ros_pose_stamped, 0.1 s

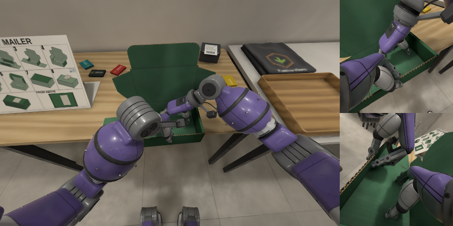R 452 -25 797, 1 1 -100, 5 100 1, 81, tips 15 -2 125, 24 95 126, 6 93 125, -10 41 66. L 356 5 836, -28 -22 -93, -96 1 29, 0, tips 19 -38 124, 27 -52 126, 6 -51 125, -10 -43 56. Base. Head 0 55. Camera 170 0 1261, 57 0 -82, 0 -100 0
right_pose: {position: {x: 0.4519, y: -0.0252, z: 0.7966}, orientation: {x: 0.027, y: 1.000, z: 0.005, w: 0.004}}
right_gripper: {position: 0.0812}
right_thumb: {thumb_x: 0.0152, thumb_y: -0.0022, thumb_z: 0.1246}
right_index: {index_x: 0.0240, index_y: 0.0947, index_z: 0.1258}
right_middle: {middle_x: 0.0061, middle_y: 0.0934, middle_z: 0.1248}
right_ring: {ring_x: -0.0103, ring_y: 0.0406, ring_z: 0.0660}
left_pose: {position: {x: 0.3558, y: 0.0049, z: 0.8360}, orientation: {x: 0.704, y: -0.686, z: -0.023, w: 0.182}}
left_gripper: {position: 0.0000}
left_thumb: {thumb_x: 0.0186, thumb_y: -0.0382, thumb_z: 0.1242}
left_index: {index_x: 0.0268, index_y: -0.0517, index_z: 0.1261}
left_middle: {middle_x: 0.0061, middle_y: -0.0515, middle_z: 0.1248}
left_ring: {ring_x: -0.0103, ring_y: -0.0428, ring_z: 0.0560}
base: {forward: 0.0000, left: 0.0000, turn_left: 0.000}
head: {pan: 0.000, tilt: 0.959}

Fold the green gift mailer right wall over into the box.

right_pose: {position: {x: 0.4511, y: -0.0267, z: 0.7907}, orientation: {x: 0.027, y: 1.000, z: -0.001, w: 0.000}}
right_gripper: {position: 0.0821}
right_thumb: {thumb_x: 0.0155, thumb_y: -0.0014, thumb_z: 0.1246}
right_index: {index_x: 0.0240, index_y: 0.0949, index_z: 0.1257}
right_middle: {middle_x: 0.0061, middle_y: 0.0973, middle_z: 0.1258}
right_ring: {ring_x: -0.0103, ring_y: 0.0405, ring_z: 0.0666}
left_pose: {position: {x: 0.3559, y: 0.0035, z: 0.8349}, orientation: {x: 0.702, y: -0.687, z: -0.024, w: 0.185}}
left_gripper: {position: 0.0002}
left_thumb: {thumb_x: 0.0186, thumb_y: -0.0371, thumb_z: 0.1242}
left_index: {index_x: 0.0252, index_y: -0.0522, index_z: 0.1261}
left_middle: {middle_x: 0.0060, middle_y: -0.0525, middle_z: 0.1248}
left_ring: {ring_x: -0.0103, ring_y: -0.0429, ring_z: 0.0560}
base: {forward: 0.0000, left: -0.0001, turn_left: 0.000}
head: {pan: 0.003, tilt: 0.957}
